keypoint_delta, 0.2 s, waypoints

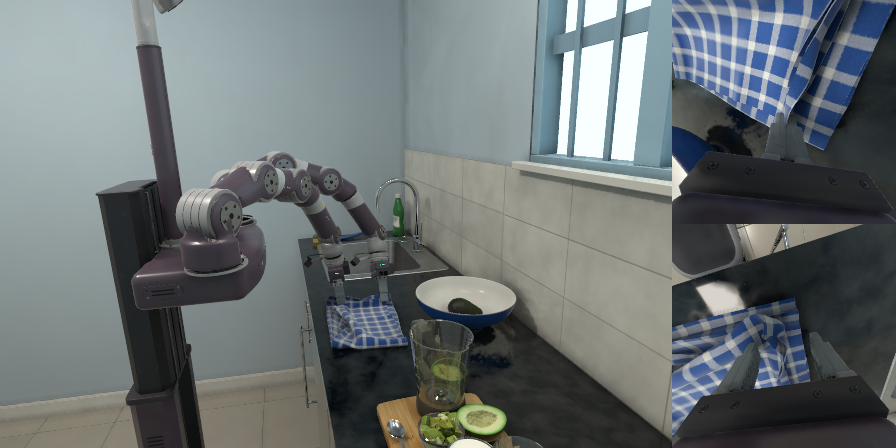R -18 564 1312, 11 98 16, -5 -15 99, 70. L 129 585 1307, 6 90 -43, -13 44 89, 4. Camera 1513, -1 24 97, 100 6 0

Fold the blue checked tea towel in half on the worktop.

R491499495504501501486502500 L500500500501498496499502504
